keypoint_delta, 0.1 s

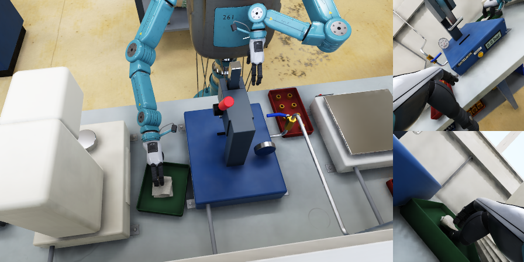R -143 866 314, 8 79 -61, 10 -62 -78, 18, tips 15 31 124, 21 63 125, 4 64 125. L 212 802 753, 0 100 0, -13 0 99, 96, tips 15 12 123, 21 -106 124, 4 -106 125. Camera 1776, -2 86 51, 100 2 0

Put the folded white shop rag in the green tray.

R500500500500503503501497496t500498500i500501500m500501500 L500500500
